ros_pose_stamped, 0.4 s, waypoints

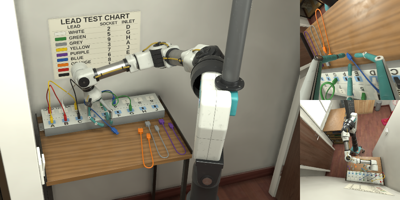R 465 -472 906, -37 -7 -93, 84 -45 -30, 36, tips 0 -25 199, 21 12 199, -21 12 199. Base. Camera 100 1110 2116, 9 -83 -56, -99 -12 3
pose: {position: {x: 0.4654, y: -0.4721, z: 0.9062}, orientation: {x: -0.834, y: -0.518, z: 0.178, w: 0.071}}
gripper: {position: 0.0363}
thumb: {thumb_x: 0.0000, thumb_y: -0.0249, thumb_z: 0.1993}
index: {index_x: 0.0210, index_y: 0.0120, index_z: 0.1991}
middle: {middle_x: -0.0212, middle_y: 0.0124, middle_z: 0.1994}
base: {forward: 0.0000, left: 0.0000, turn_left: 0.000}

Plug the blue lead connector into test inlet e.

pose: {position: {x: 0.4559, y: -0.4726, z: 0.8866}, orientation: {x: -0.835, y: -0.515, z: 0.181, w: 0.071}}
gripper: {position: 0.0364}
index: {index_x: 0.0212, index_y: 0.0121, index_z: 0.1991}
middle: {middle_x: -0.0213, middle_y: 0.0124, middle_z: 0.1993}
base: {forward: 0.0000, left: -0.0001, turn_left: 0.000}
